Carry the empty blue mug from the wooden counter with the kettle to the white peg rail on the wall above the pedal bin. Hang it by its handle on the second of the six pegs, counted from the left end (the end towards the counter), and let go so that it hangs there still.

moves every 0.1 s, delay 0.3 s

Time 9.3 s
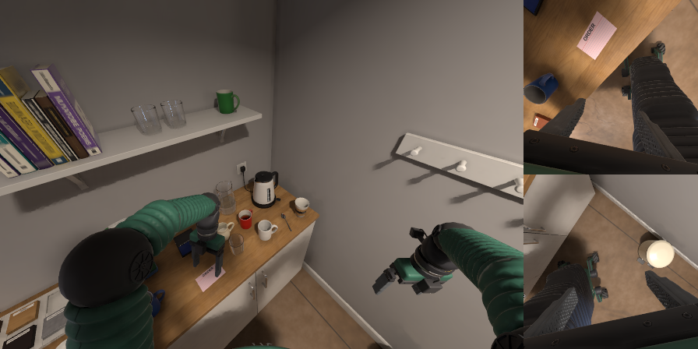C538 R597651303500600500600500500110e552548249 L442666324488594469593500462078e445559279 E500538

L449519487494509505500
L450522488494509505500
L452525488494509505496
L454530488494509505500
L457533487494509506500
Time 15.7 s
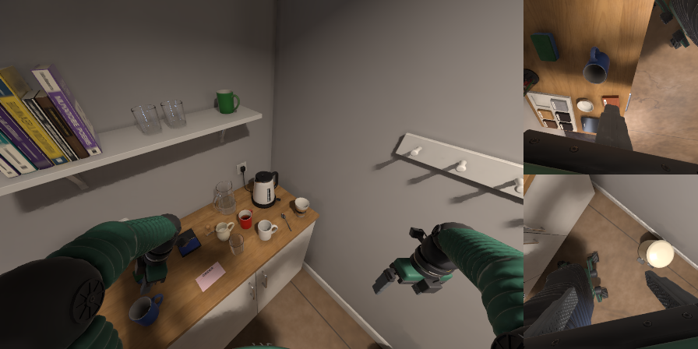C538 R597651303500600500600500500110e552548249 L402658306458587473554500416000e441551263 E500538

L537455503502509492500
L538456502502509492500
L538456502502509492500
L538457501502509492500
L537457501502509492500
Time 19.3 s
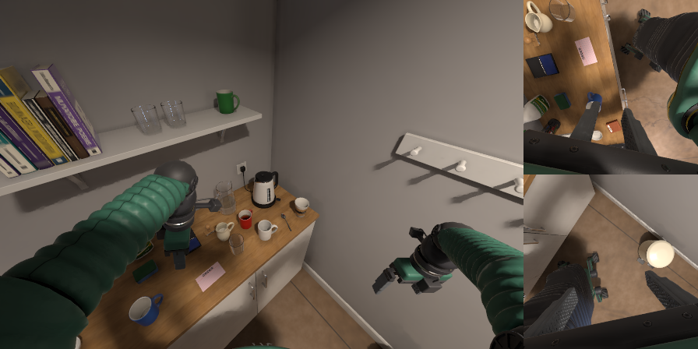C538 R597651303500600500600500500110e552548250 L438620311477597492527499404037e447546239 E500538

L465541499498491507505
L466542498498491507500
L466544498497491507506
L466545498497491507500
L467546498497491507503
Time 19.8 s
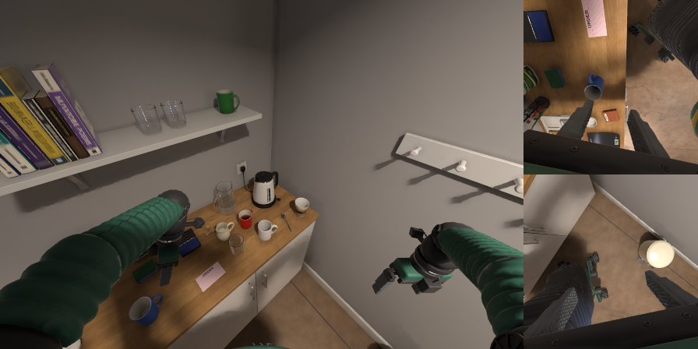C538 R597651303500600500600500500110e552548249 L419643312467593482544498410057e445548252 E500538

L470546498497491506500
L471546498497491506503
L472547497497490507500e485531544
L474549495496491507500
L476549494496491506500
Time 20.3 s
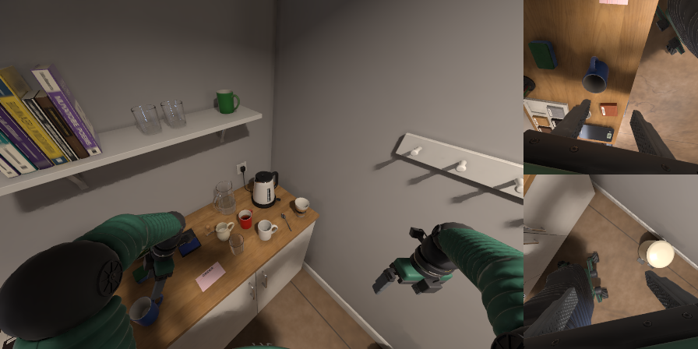C538 R597651303500600500600500500110e552548249 L401668311461587469559498419066e439556274 E500538

L479548494497491505500
L484540494497493505500
L489530495498495504504
L495516498499497502500
L498504498500499501497
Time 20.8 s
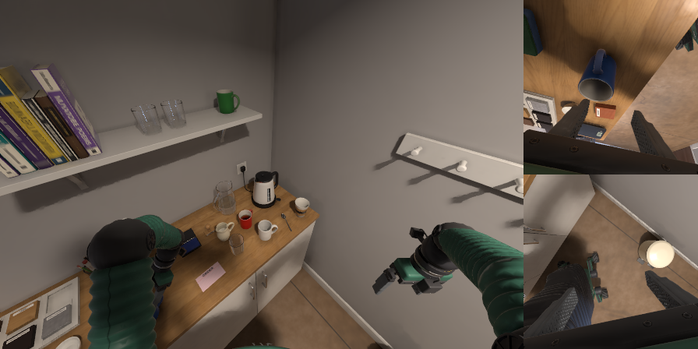C538 R597650303500600500600500500110e552548249 L388694308459579455573499431069e432576296 E500538

L500499499
hold
hold
L500499499
hold
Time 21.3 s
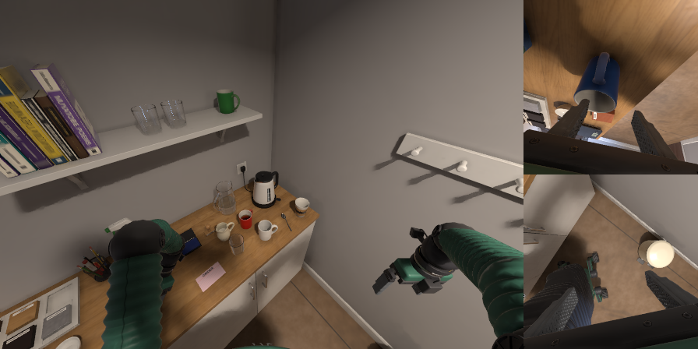C538 R597650303500600500600500500110e552548249 L385702307458576450576500435070e431584302 E500538

hold
hold
hold
L501498499
hold
L501499499
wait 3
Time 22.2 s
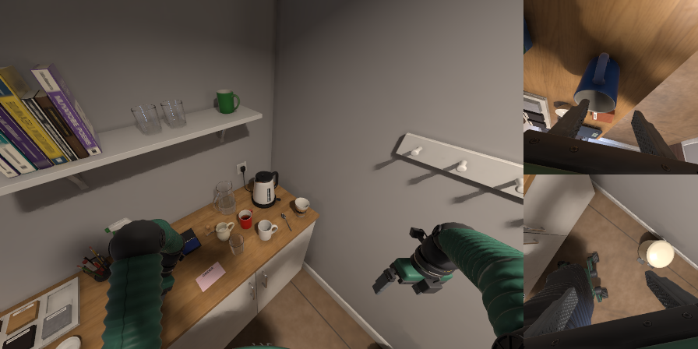C538 R597650303500600500600500500110e552548249 L385702307458576451576500435070e431584302 E500538

L497506494501500500496
L493513489501500500490
L491518486
L490520485500499499496
L490518486
L492514489
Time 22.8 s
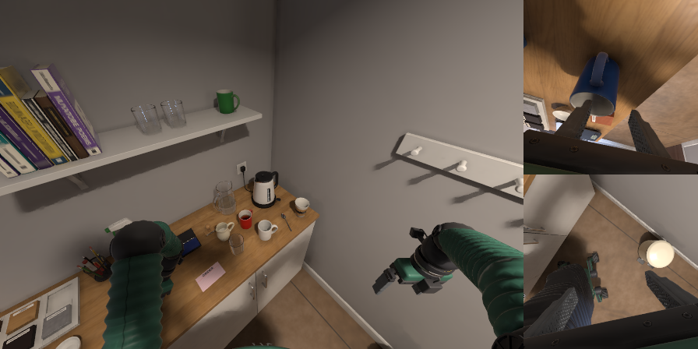C538 R597651303500600500600500500110e552548249 L384706304458577451576500435060e430585303 E500538

L496508493
hold
hold
L500498500501500500460
L500498500500500500460
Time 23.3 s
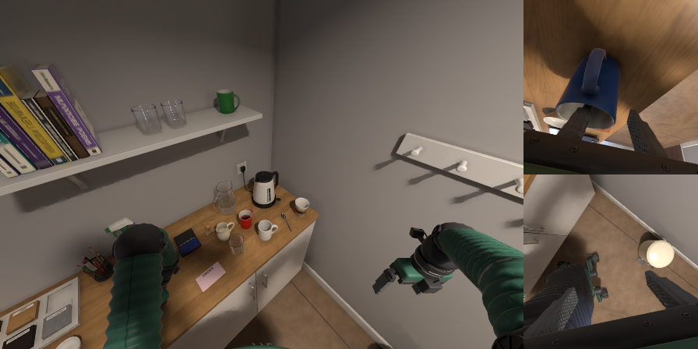C538 R597650303500600500600500500110e552548249 L380714299459577451577499436056e427591305 E500538

L500498499500500500460
L500499499500500500460
hold
hold
hold
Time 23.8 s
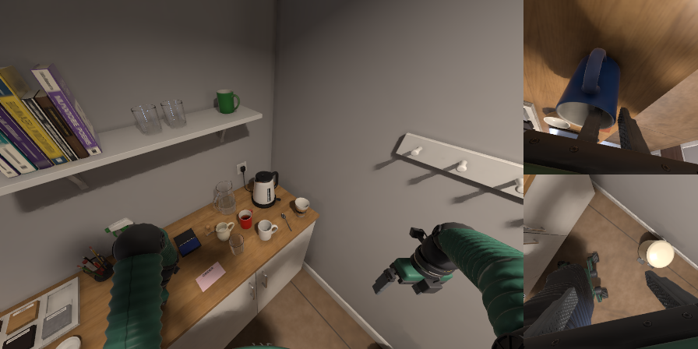C538 R597650303500600500600500500110e552548249 L380714299459577451577500436019e427591305 E500538

hold
L501490498
L502479497
L502467496
L504459495
L506456495
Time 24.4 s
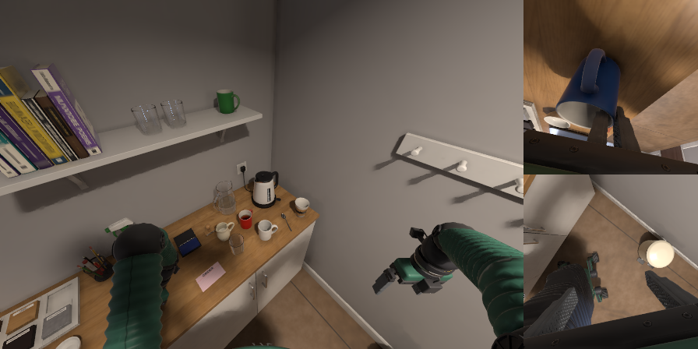C538 R597650303500600500600500500110e552548249 L380713299459577451577500436011e427590304 E500538

L506457495500500501500
L505465496
L503475497
L501486498
hold
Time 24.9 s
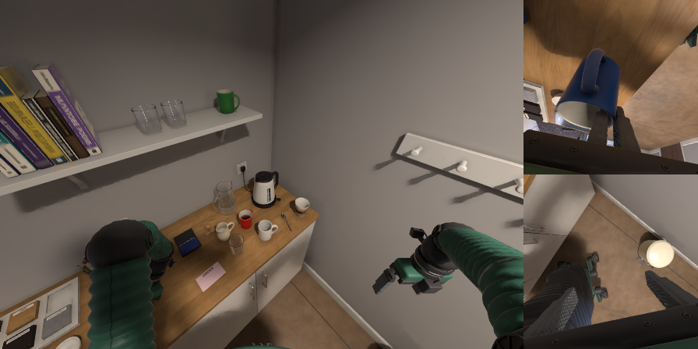C538 R597650303500600500600500500110e552548249 L382693297459577451576500435010e431574294 E500538

hold
hold
L508487502502503499500
L516474504504506497500
L523462506505508496500
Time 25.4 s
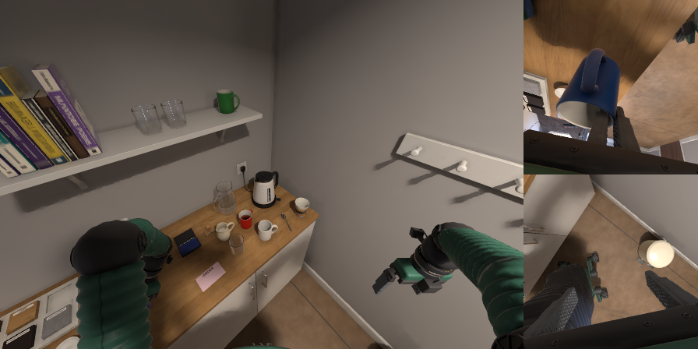C538 R597650303500600500600500500110e552548249 L383687297459577451577500436010e432570291 E500538

L528456507504509495500
L531453509504509495500
L531453510505509494500
L533454510504510494500
L534454510504510493500
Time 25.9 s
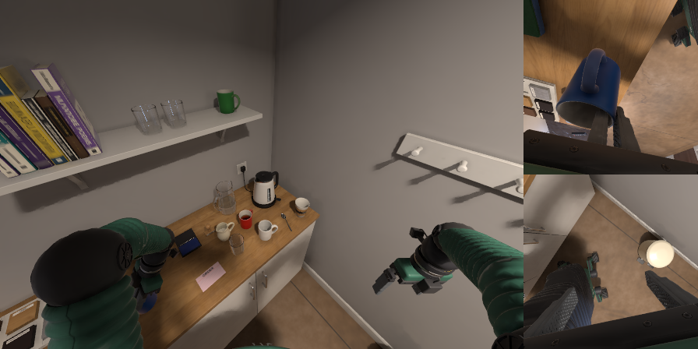C538 R597650303500600500600500500110e552548249 L392673300459582461568500427010e437558277 E500538

L535454508504510493500
L536454506504510493500
L536454505504510493500
L536454504504510493500
L537454503503510493500
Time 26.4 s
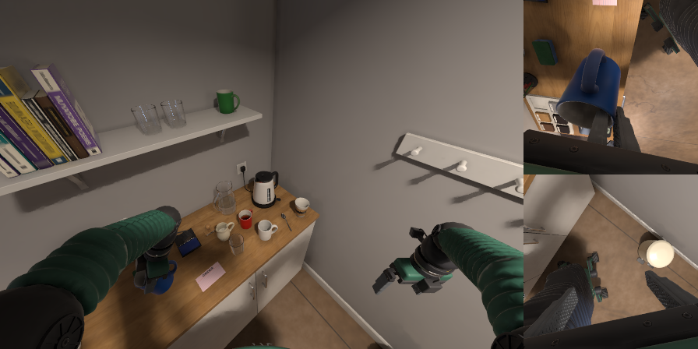C538 R597651303500600500600500500110e552548249 L409649305463589475554499416010e443548255 E500538

L538455503503510493500
L538455503503510492500
L538455503503510492500
L538456503502510492500
L539457502502510492500
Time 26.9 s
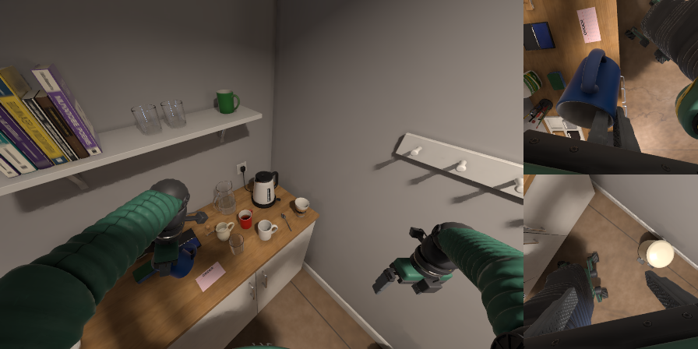C538 R597651303500600500600500500110e552548249 L429626308471595488536499407010e447546239 E500538

L540458501502510492500
L541458500502510492500
L542458499502510492500
L541460498502510492500
L535466497501508493500
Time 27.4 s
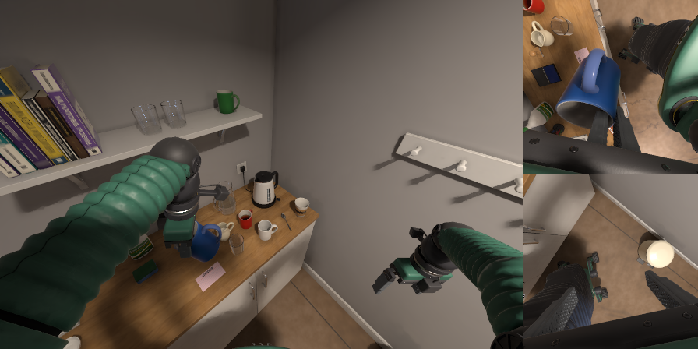C538 R597651303500600500600500500110e552548249 L450603309483598496518499402010e447546235 E500538

L526474498501506494500
L514485499
L504495499500501498500
hold
hold
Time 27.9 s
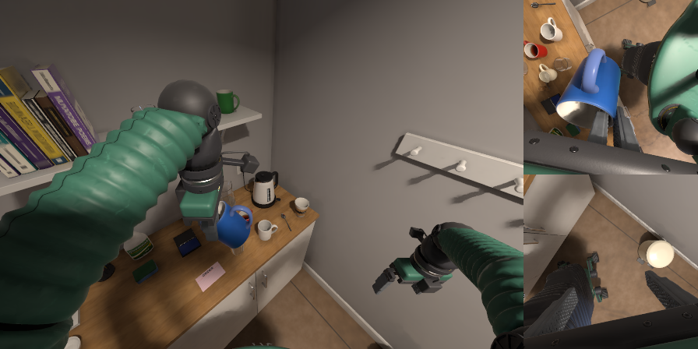C538 R597651303500600500600500500110e551548249 L469585309495600500502500400010e448547240 E500538

hold
hold
hold
L498498498
hold
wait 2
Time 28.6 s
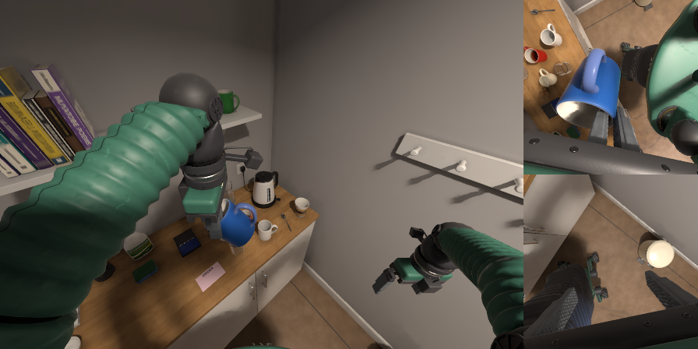C538 R597651303500600500600500500110e551548249 L471584309496600500501500400010e448547241 E500538

B501499498
B506496490
B512493480
B518490470
B523486460
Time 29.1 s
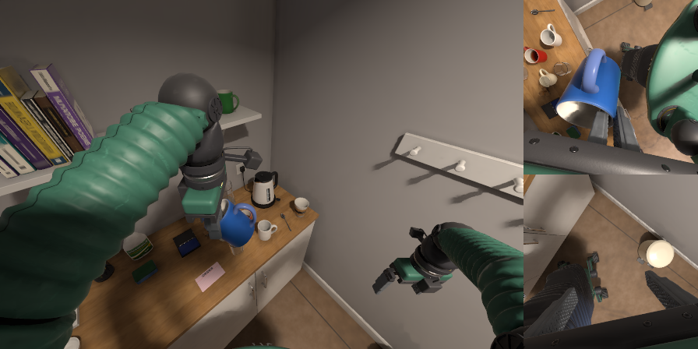C538 R597650303500600500600500500110e552548250 L470584309496600500501500400010e449547241 E500538

B528482450
B532479442
B536477436
B539475431
B542473427
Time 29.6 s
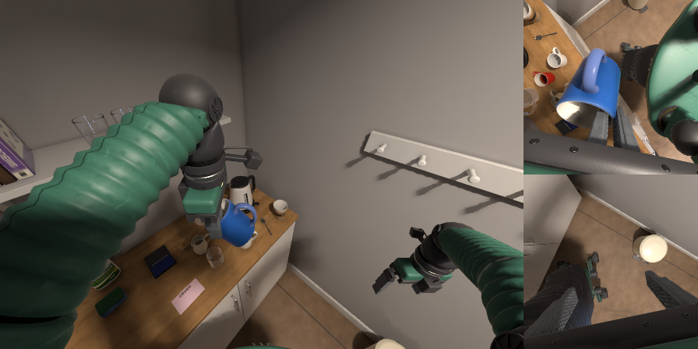C538 R598650303500600500600500500110e552548249 L471584309497600500501500400010e449547239 E500538

B543472424
B543472423
B543472423
B542472425
B540474429
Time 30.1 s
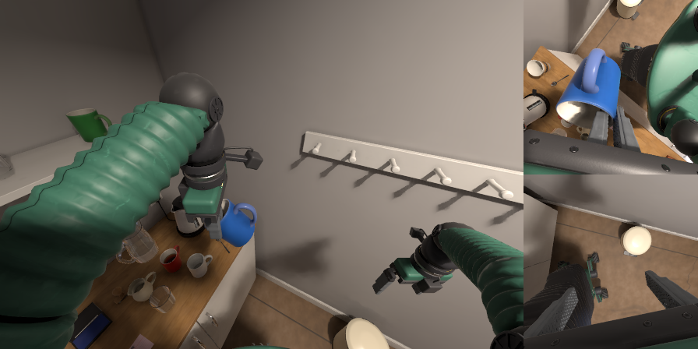C538 R597650303500600500600500500110e551548248 L471584309496600499501499400010e448547237 E500538

B537476433
B534478439
B530481447
L498497496 B526485455
B521488465
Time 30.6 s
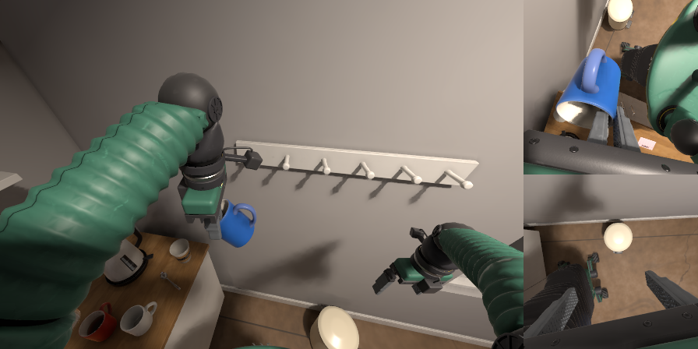C538 R597651303500600500600500500110e550548248 L470584308496600499501499400010e447547237 E500538

B514491475
L495498496501500499500 B508495485
hold
hold
hold
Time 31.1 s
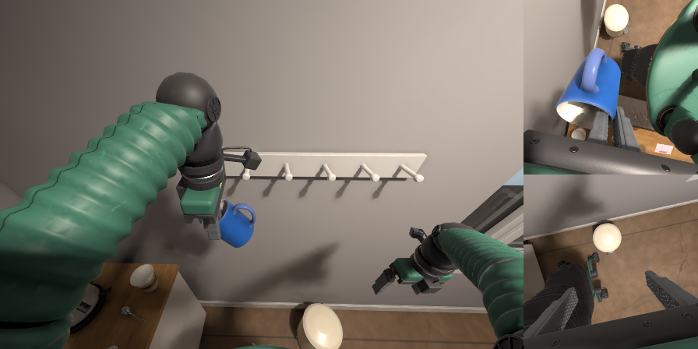C538 R596651302499600500600501500110e550548247 L470584308496600499501499400010e446546239 E500538

hold
hold
L502498501
hold
hold
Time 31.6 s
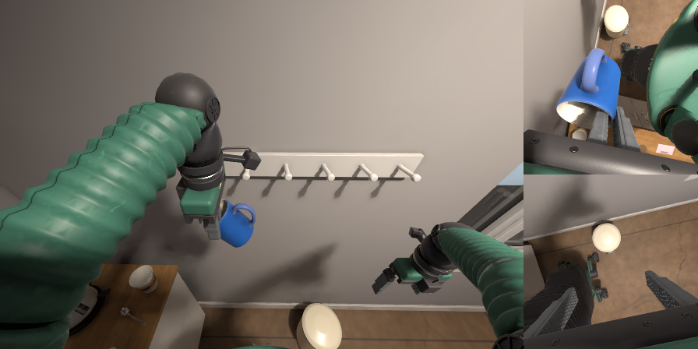C538 R597650303500600500600500500110e552548249 L470584309496600500501500400010e449547241 E500538

hold
hold
L497500507501500497500
L497502518501501495500
L496504528501501492500
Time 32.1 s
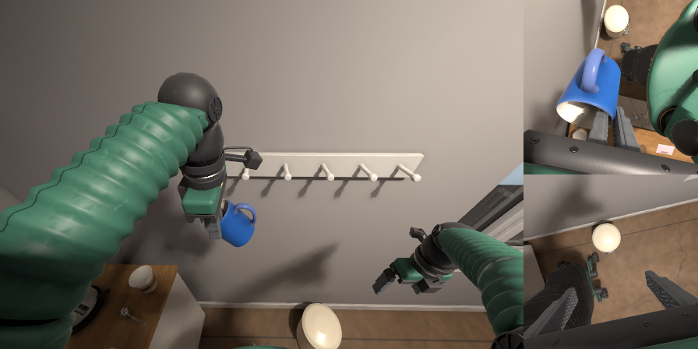C538 R597651303500600500600500500110e551548249 L470584309496600500501500400010e448547241 E500538

L496505535501501490500
L496507537502501490500
L496507535502501491500
L497505527502500492500
L498502519502500494500
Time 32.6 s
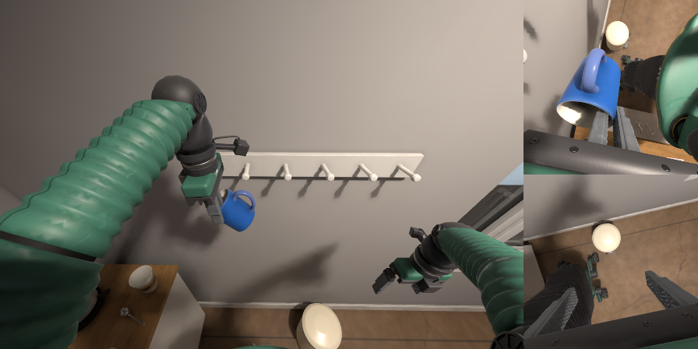C538 R597651303500600500600500500110e551548249 L469587322509600500499500400010e448547249 E500538

L499499509
hold
L500497498501500499500
hold
L499498498
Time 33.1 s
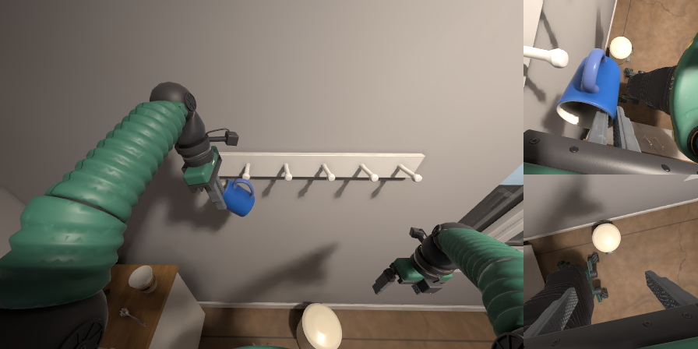C538 R597651303500600500600500500110e552548249 L469589334518598502498502400010e447550259 E500538

L499498500
L501499507
L503499514500499498500
L502500517
L500500516501500499500
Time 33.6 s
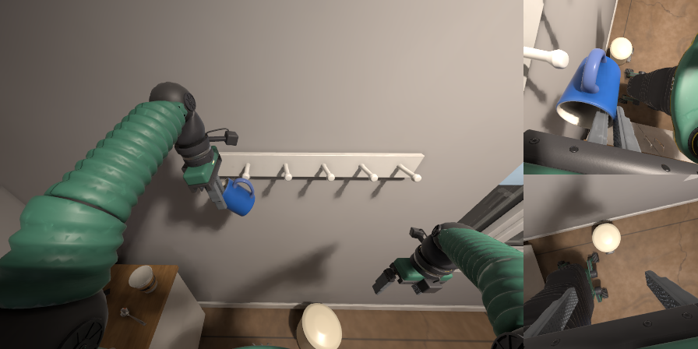C538 R597651303500600500600500500110e552548249 L469589334519598502498503400010e447550259 E500538

L499499514
L499499513
L500500513501500499500
L500501513501500498500
L502503510501500494500
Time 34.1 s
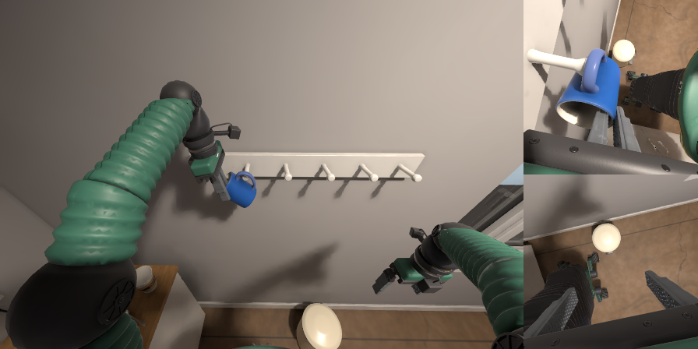C538 R597651303500600500600500500110e552548249 L470590343520598502499502400010e447553268 E500538

L503504507500500490500
L505505504500500488500
L505506501501499487500
L505505500501499488500
L504503499501500491500
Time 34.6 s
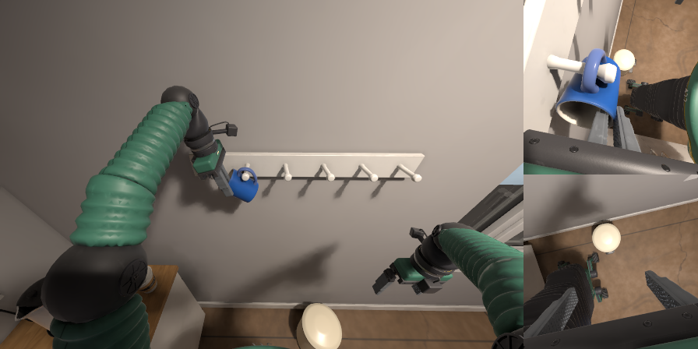C538 R597651303500600500600500500110e551548249 L471593350530595502499502400010e445556275 E500538

L502501498500500495500
hold
hold
hold
L500499498500500500524
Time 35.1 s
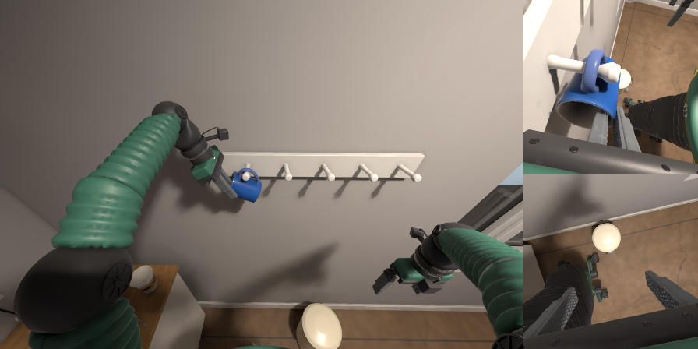C538 R597650303500600500600500500110e552548249 L474596350544590502500503400010e443555273 E500538

hold
hold
L499499499
L498497499
L494488498
L488477497
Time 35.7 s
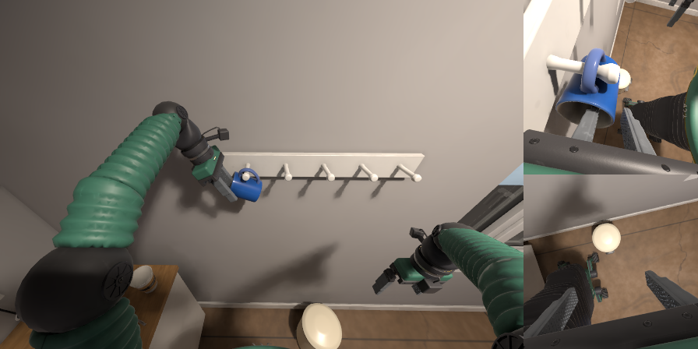C538 R597651303500600500600500500110e552548249 L474596350544590502500502400034e442555273 E500538

L484469496
L481467492
L479473477
L478480461
L478484450
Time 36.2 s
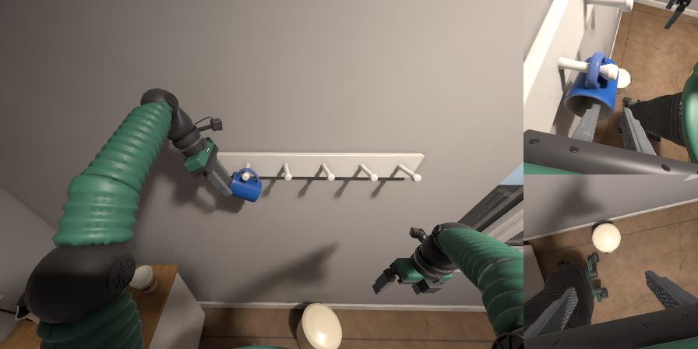C538 R597651303500600500600500500110e551548249 L470588350544590502500503400034e441557276 E500538

L480486447500501500500
L484489455
L488493468
L493497484
L497499495
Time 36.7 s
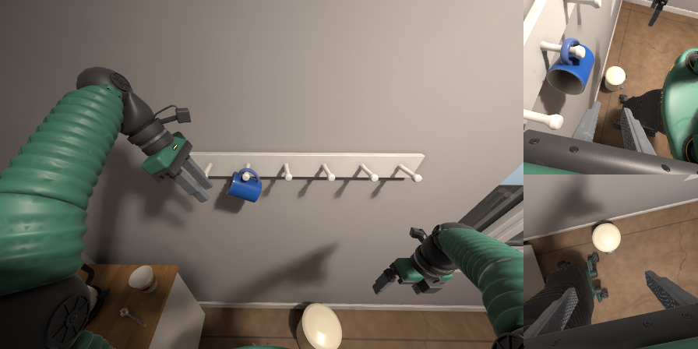C538 R597650303500600500600500500110e552548249 L459578331544590503500503400034e440550259 E500538

hold
hold
hold
hold
hold
